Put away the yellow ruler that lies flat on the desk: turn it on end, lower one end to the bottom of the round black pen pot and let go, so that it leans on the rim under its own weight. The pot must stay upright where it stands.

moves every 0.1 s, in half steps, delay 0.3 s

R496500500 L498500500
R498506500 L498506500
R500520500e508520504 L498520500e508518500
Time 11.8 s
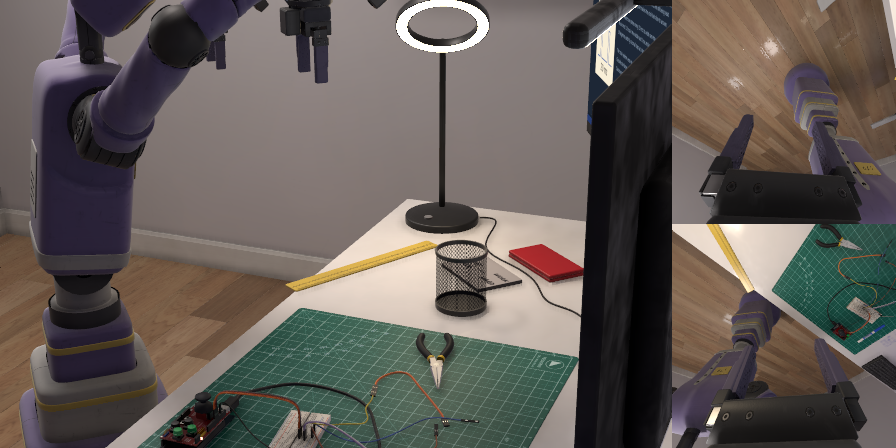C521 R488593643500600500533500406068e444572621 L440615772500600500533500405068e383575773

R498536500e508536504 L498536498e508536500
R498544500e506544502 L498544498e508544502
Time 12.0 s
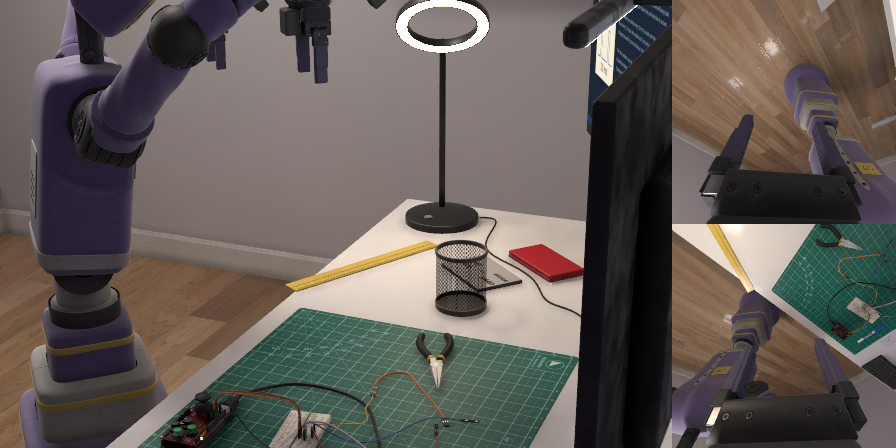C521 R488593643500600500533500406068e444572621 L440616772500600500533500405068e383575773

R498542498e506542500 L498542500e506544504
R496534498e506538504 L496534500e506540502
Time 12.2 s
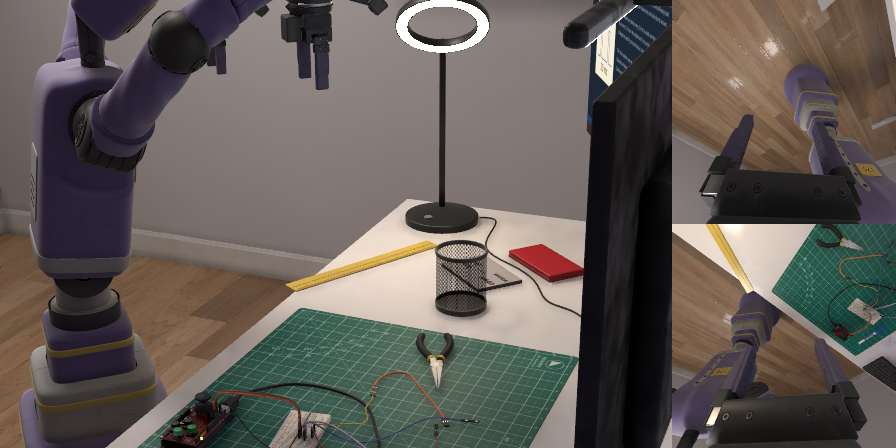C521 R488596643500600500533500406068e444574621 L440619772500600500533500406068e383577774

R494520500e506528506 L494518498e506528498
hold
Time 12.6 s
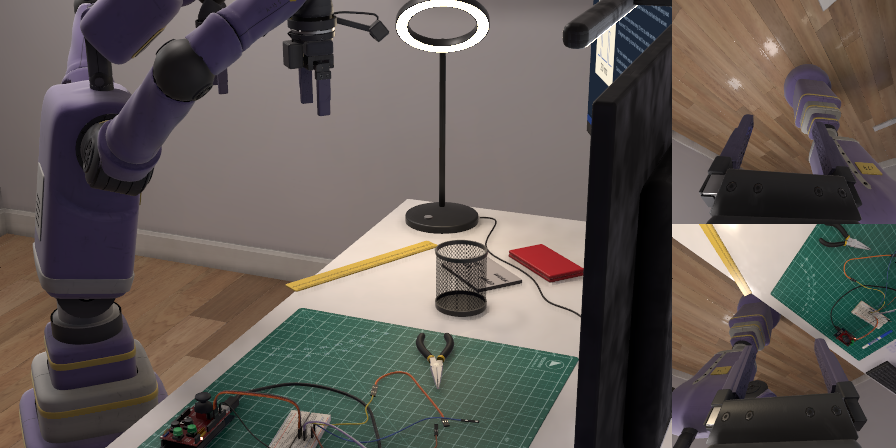C521 R489605643500600500533500406068e444583620 L440628772500600500533500406068e384587774

hold
hold
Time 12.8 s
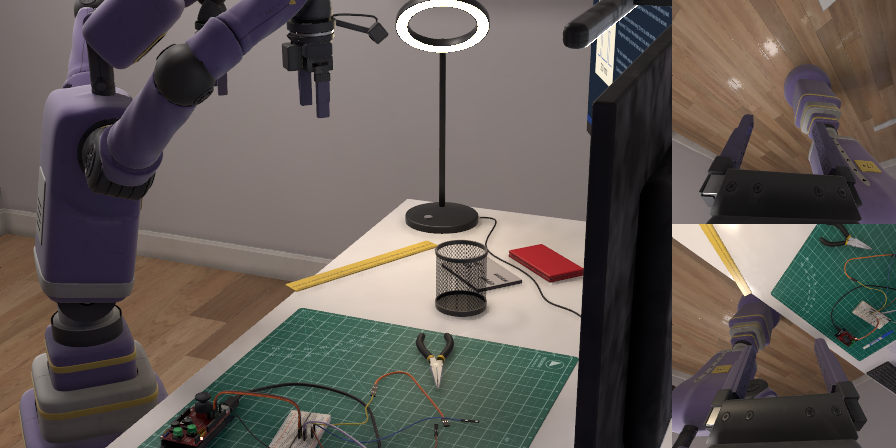C521 R488605643500600500533500405068e444585620 L440628771500600500533500406068e383588774

R501512510500498498484
R507526522502496498500e520516499
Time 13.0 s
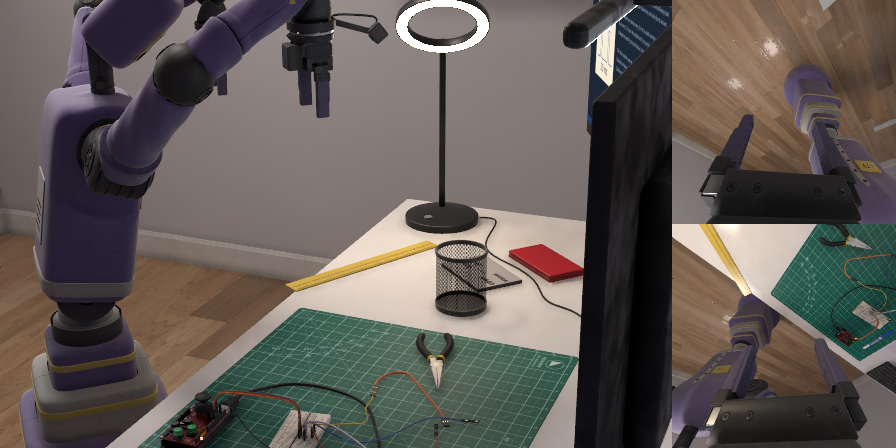C521 R488605643500600500533500406068e444585620 L439628771500600500533500406068e383588774

R516544537502496498500e534530500
R525562551502494496500e540536504
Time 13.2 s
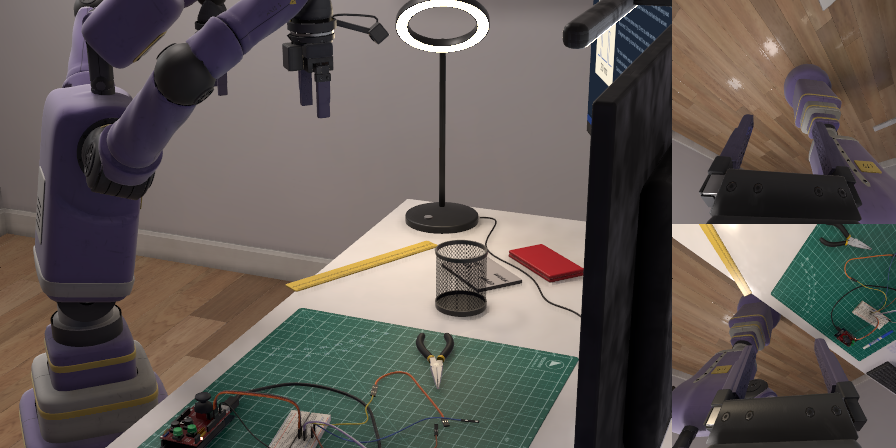C521 R489605643500600500533500406068e444585620 L440628771500600500533500406068e383588774

R529570562504492494500
R528574566506492494500
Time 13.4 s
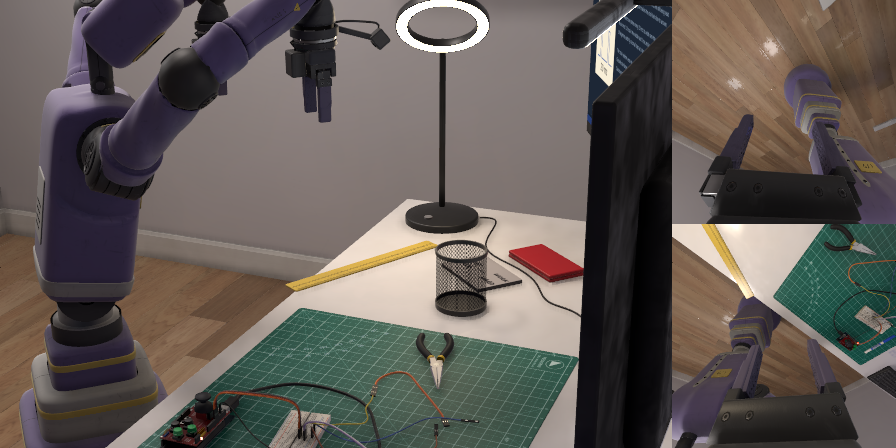C521 R490609647501600500535500406052e446586620 L439628771500600500533500406068e383588774

R528576566506492494500
R528576566504490494500
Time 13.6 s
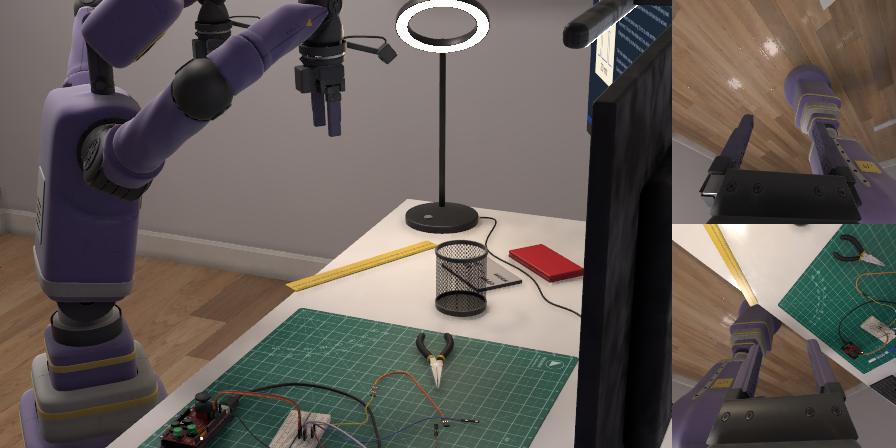C521 R494617653502600501537500407052e450590620 L440628771500600500533500406068e384588774

R530576566504490492500
R530574566504492492500
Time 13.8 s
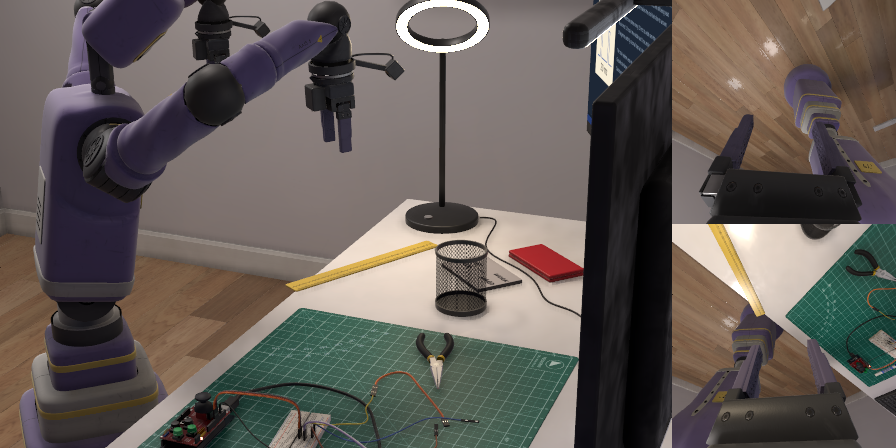C521 R497626661504600503540501408052e454593622 L440628771500600500533500406068e383588774

R530574566504492494500e533522552
R528576566504490492500e533524558
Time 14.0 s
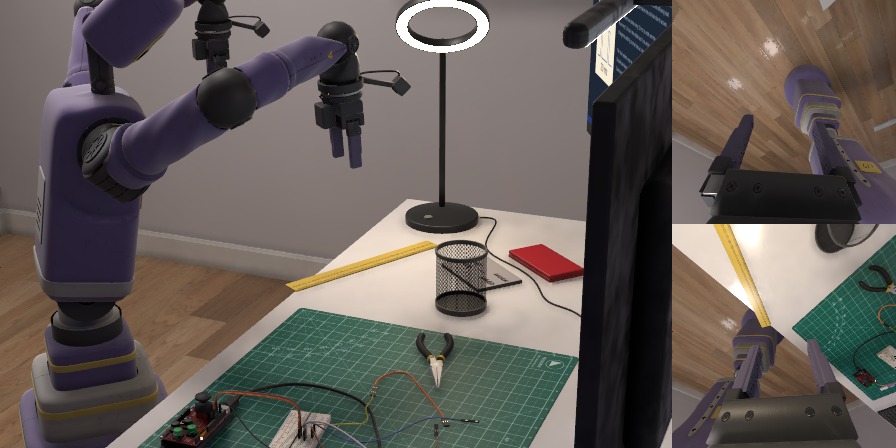C521 R501634668506600504543501410052e458595625 L440628771500600500533500406068e383588774

R530576566504490492500e531532560
R531574564504492492500
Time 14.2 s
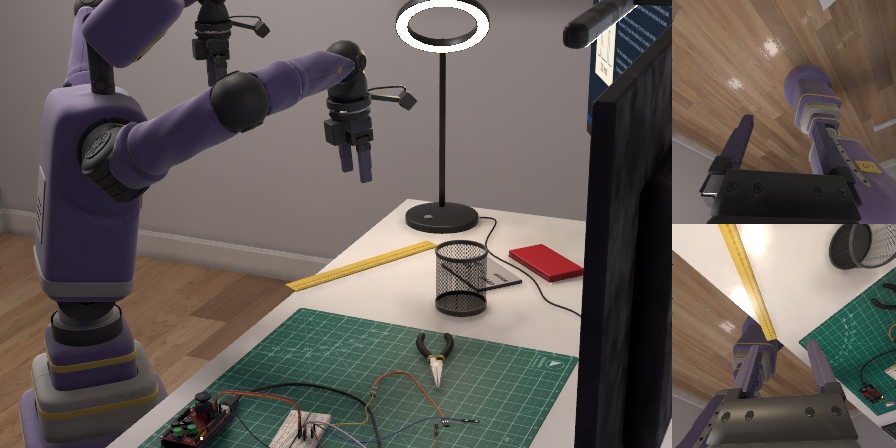C521 R505643675508600506546501411052e462597630 L440628771500600500533500406068e383588774

R530574566504492492500
R530574566504492492500
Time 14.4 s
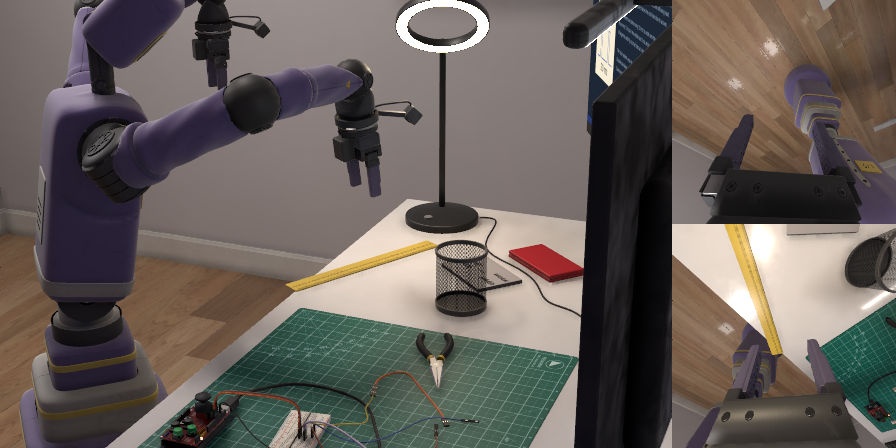C521 R508652683510599507550501413052e465600635 L440628772500600500533500406068e383588774

R529572562504492492500
R525566555504492492500
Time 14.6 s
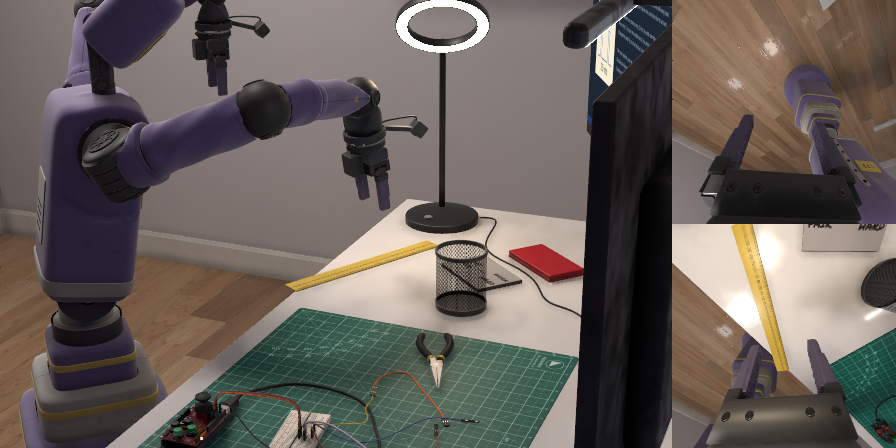C521 R512660690512599509552501415052e468604642 L440628772500600500533500406068e383588774

R518550541502494494500
R511530525502496496500
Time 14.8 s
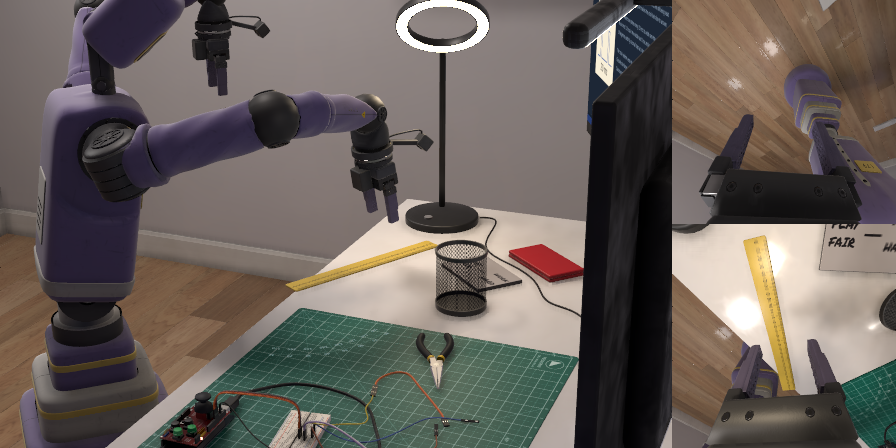C521 R516668698514599510555501416052e471609650 L440628772500600500533500406068e383588774

R505512510
R500502500
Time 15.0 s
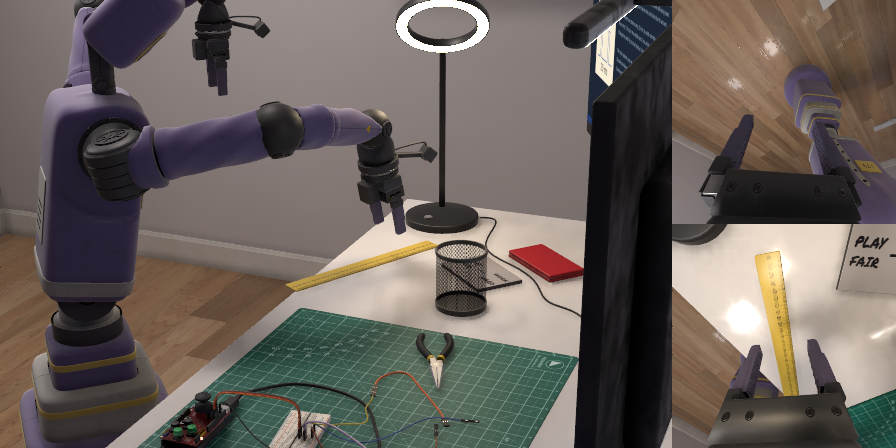C521 R518676704515598512557501418052e472616657 L440628772500600500533500406068e383588774

R496498498500500498500
R496498496
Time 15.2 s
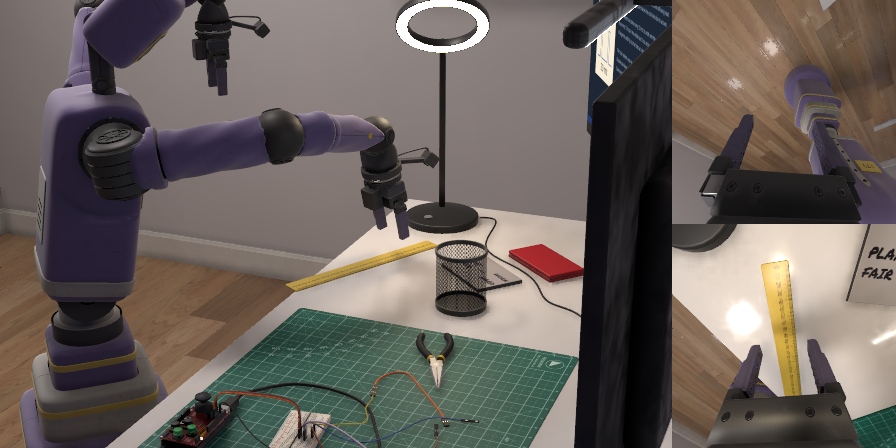C521 R520678706516598512558501419052e472619661 L439628772500600500533500406068e383588774

hold
R498500496
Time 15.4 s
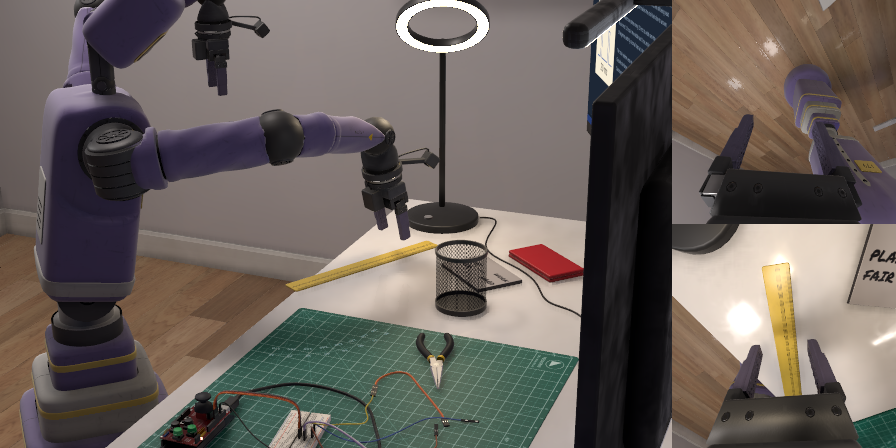C521 R520678707516598512558501419052e472620662 L439628772500600500533500406068e383588774

R496510496
R494522496
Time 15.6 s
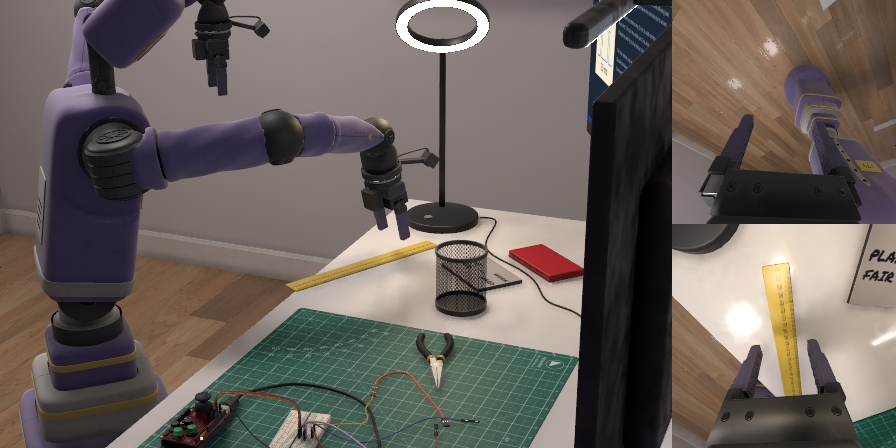C521 R520678707517598512558500419052e472620662 L439628772500600500533500406068e383588774

R496532496
R496536496500498498500
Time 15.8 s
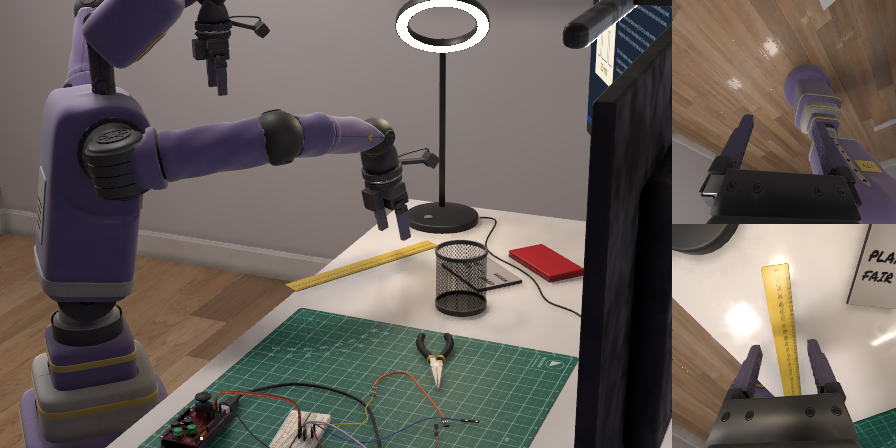C521 R520679706517598512558500419052e472620662 L439628772500600500533500406068e383588774

R494530496
R494520496
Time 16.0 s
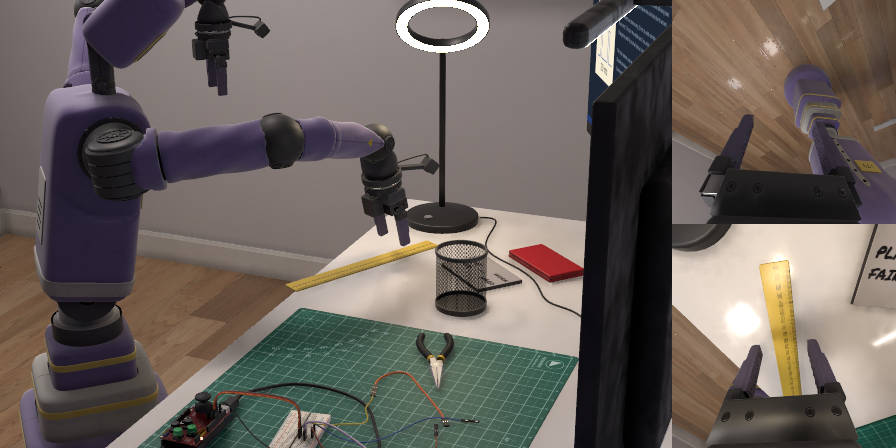C521 R520682706517598512558500419052e472621662 L439628772500600500533500406068e383588774

R496514496
R496510496e497510514
